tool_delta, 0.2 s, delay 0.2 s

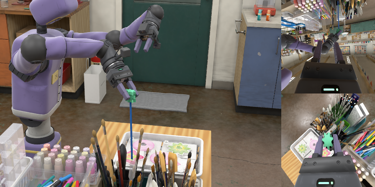R -23 482 1131, 50 63 -59, -75 -2 -66, 25. L 10 417 1408, -30 58 -76, 84 -22 -50, 31. Camera 871, 1 39 92, 100 -2 0

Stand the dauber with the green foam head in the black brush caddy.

R442493542500504498498 L500500500
